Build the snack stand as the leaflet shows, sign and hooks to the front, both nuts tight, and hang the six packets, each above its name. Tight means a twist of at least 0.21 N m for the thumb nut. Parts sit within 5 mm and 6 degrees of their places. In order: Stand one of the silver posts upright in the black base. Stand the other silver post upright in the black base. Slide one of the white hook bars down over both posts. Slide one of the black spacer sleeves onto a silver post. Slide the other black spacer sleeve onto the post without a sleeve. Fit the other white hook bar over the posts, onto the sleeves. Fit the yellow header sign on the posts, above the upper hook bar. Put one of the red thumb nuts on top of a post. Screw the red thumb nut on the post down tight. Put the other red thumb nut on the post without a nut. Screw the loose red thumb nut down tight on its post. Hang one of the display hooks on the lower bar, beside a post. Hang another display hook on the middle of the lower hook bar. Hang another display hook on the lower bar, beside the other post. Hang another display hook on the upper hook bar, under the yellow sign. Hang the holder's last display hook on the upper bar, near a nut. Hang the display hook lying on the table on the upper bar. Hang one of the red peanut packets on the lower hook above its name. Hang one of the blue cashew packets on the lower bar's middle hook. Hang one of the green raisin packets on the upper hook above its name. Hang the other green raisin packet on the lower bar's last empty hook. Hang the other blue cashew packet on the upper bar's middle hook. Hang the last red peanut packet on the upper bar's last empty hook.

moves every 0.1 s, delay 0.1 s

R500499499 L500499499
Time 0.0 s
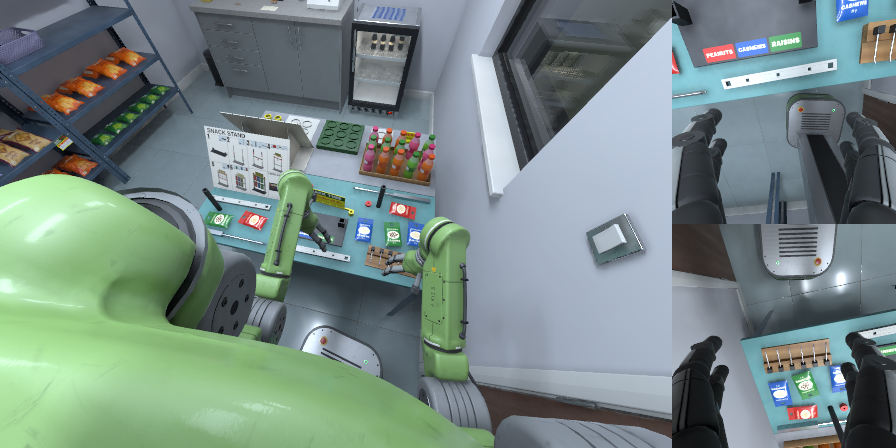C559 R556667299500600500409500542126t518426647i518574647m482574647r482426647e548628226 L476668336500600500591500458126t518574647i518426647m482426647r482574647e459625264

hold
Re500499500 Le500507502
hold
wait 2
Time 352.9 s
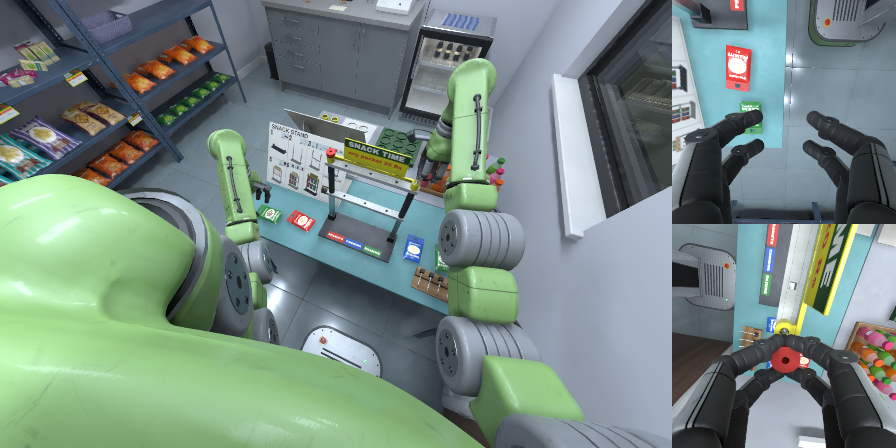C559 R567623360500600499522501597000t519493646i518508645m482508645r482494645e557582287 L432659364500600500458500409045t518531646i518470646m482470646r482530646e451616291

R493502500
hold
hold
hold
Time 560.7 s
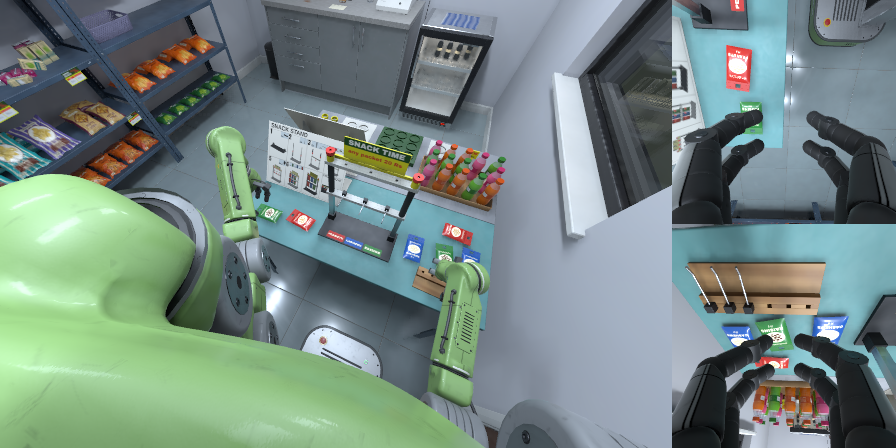C559 R598692310527588538411508546022t518481646i518519647m482519647r482481647e546632217 L432658364500600500458500409045t518531646i518470646m482470646r482530646e451612291

R524537487
R518537490
R514533493
R511526495
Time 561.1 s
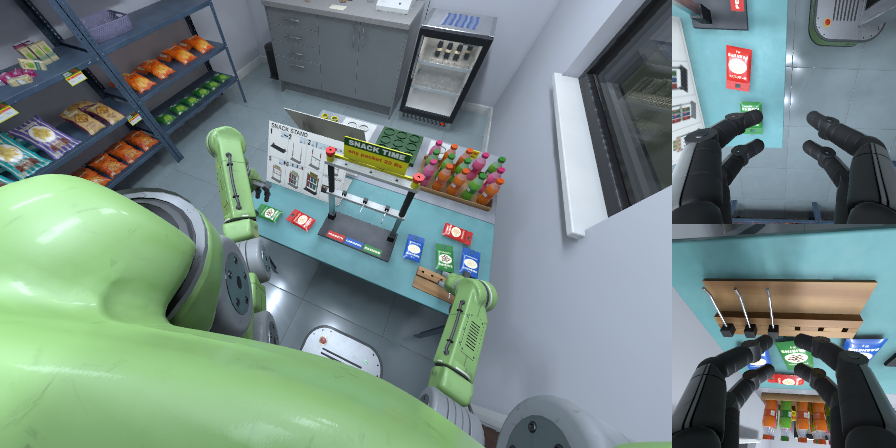C559 R608707304528588538412508546022t518481646i518519647m482519647r482481647e547635219 L432657364500600500458500409045t518531646i518470646m482470646r482530646e451612291

R507518496
R503509497
R501503498
hold
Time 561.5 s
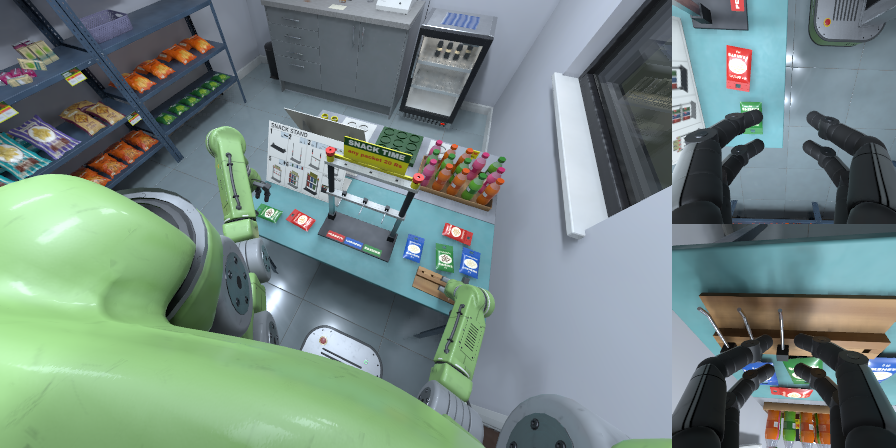C559 R612715303528588538412508546022t518481646i518519647m482519647r482481647e548637221 L432657364500600500458500409045t518531646i518470646m482470646r482530646e451612291

hold
hold
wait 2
R500500500
hold
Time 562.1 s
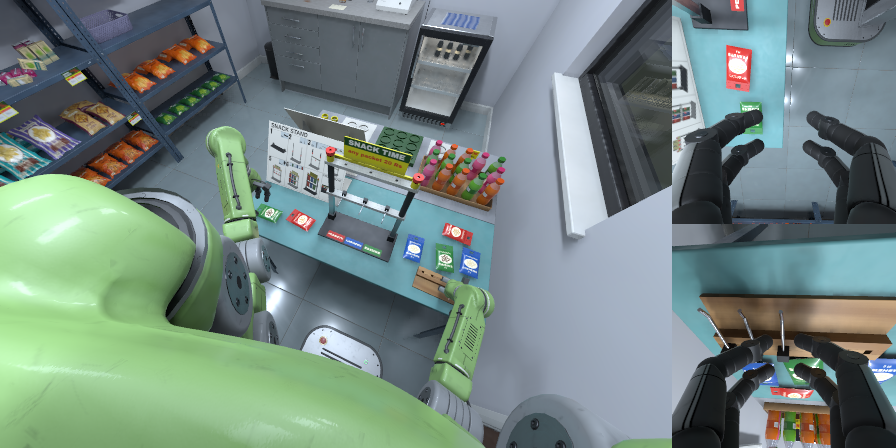C559 R612715303528588538412509546022t518481646i518519647m482519647r482481647e548637221 L432658364500600500458500409045t518531646i518470646m482470646r482530646e451612291

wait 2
R500500500
R500502500
R501504500
R501504500
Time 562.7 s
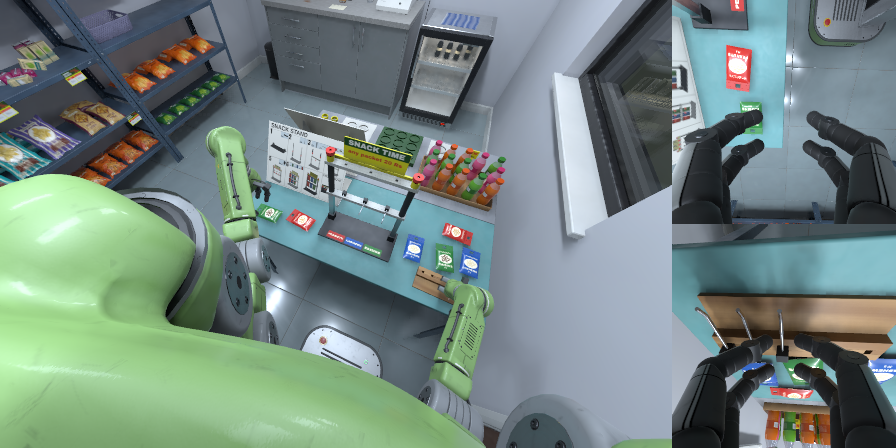C559 R612716303528588538412509546022t518481646i518519647m482519647r482481647e549637221 L432657364500600500458500409045t518531646i518470646m482470646r482530646e451612291

R502504501
R501505501
R501505500
R501505499
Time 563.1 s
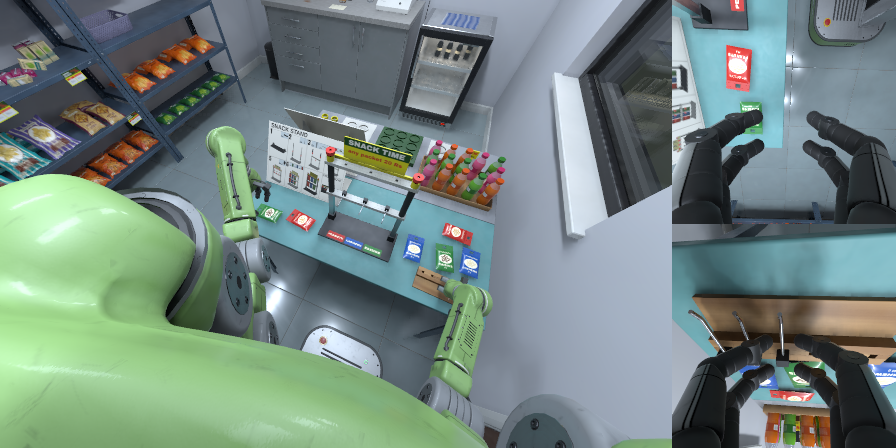C559 R612718304528588538412509546022t518481646i518519647m482519647r482481647e550637222 L432657364500600500458500409045t518531646i518470646m482470646r482530646e451612291

R501505499
R501505499
R500503499
R500502499
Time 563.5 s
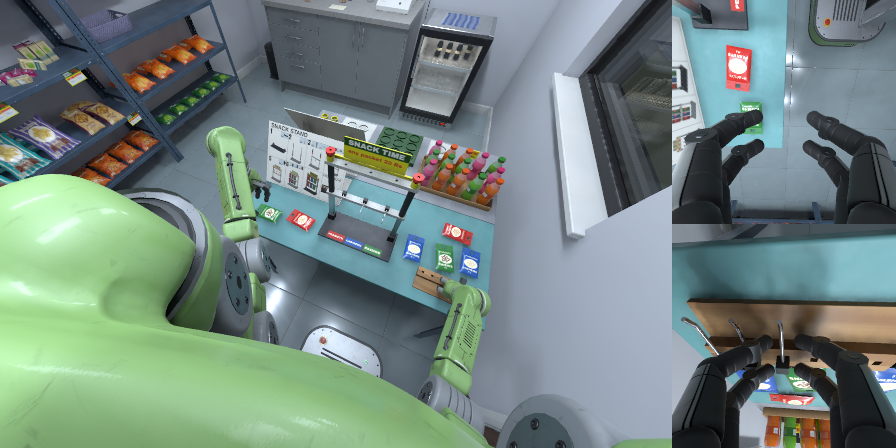C559 R613720304528588537412509546022t518481646i518519647m482519647r482481647e550638223 L432657364500600500458500409045t518531646i518470646m482470646r482530646e451612291

hold
hold
hold
R500501499t500503500i500496500m500496500r500503500
R501501498t500504500i500494500m500494500r500505500
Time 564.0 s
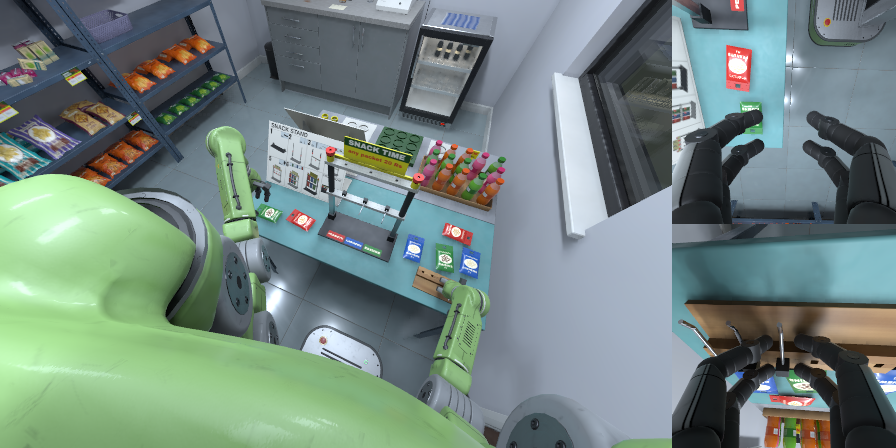C559 R613721304528588538412509546022t518481646i518519647m482519647r482481647e550638223 L432658364500600500458500409045t518531646i518470646m482470646r482530646e451612291

R501501498t500504500
Rt500504500i500495500m500495500r500505500
Rt500501500i500497499m500496499r500503499
Rt500507497i500488495m500486494r500513495
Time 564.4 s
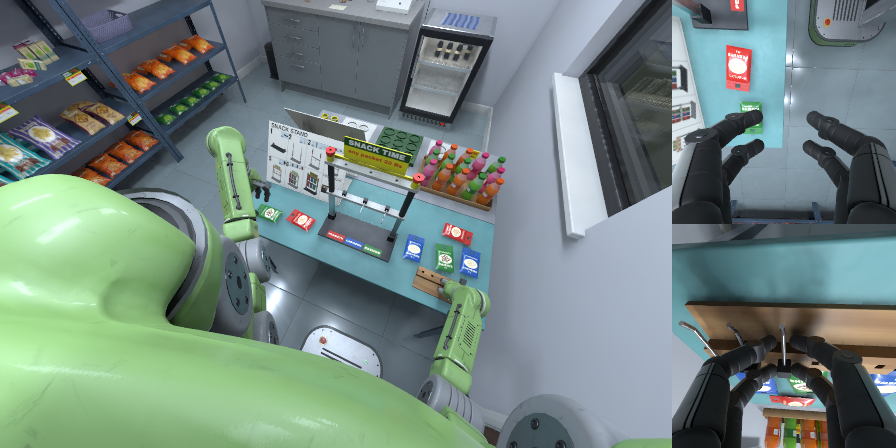C559 R613721304528588538412509546012t518486646i518513647m482515647r482485647e550638223 L432658364500600500458500409045t518531646i518470646m482470646r482530646e451612291

Rt500514493i500479488m500476487r500523488
Rt500516492i500477487m500473485r500527486
Rt500511494i500484491
Rt500511494i500484491m500473485r500527486
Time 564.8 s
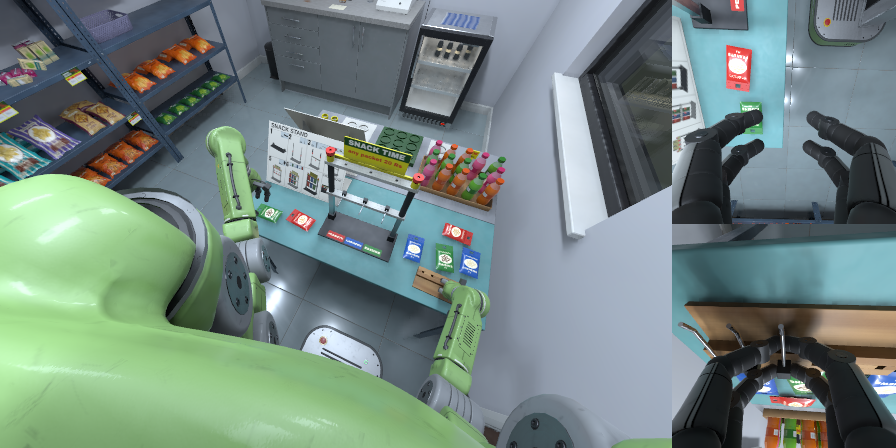C559 R613722304528588538412509546000t518492643i518503642m482513646r482486646e550638223 L432658364500600500458500409045t518531646i518470646m482470646r482530646e451612291

Ri500483491m500472485r500528485
Rt500512494i500483490
Ri500482489m500471484r500529484
hold
Ri500482490r500528485
Ri500483490
R500499499
R500497499
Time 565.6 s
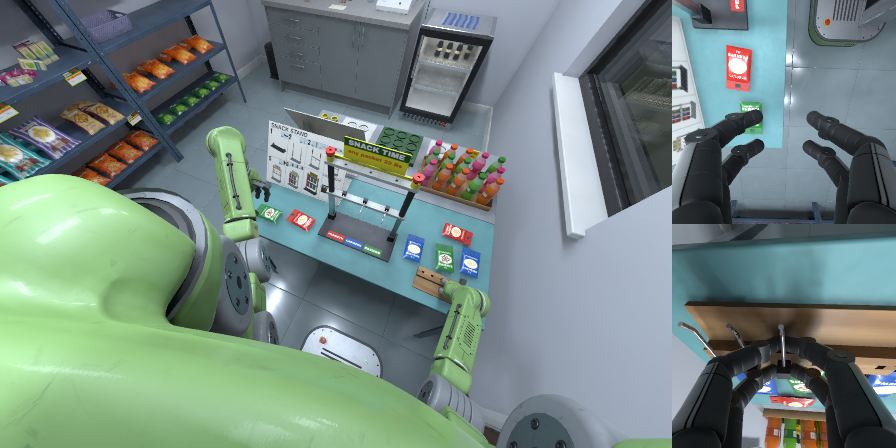C559 R613722304528588538412509546000t518492643i518503642m482512646r482487646e550638223 L432657364500600500458500409045t518531646i518470646m482470646r482530646e451612291

R499495500m500472485
R499494499
R499494499
R500493499
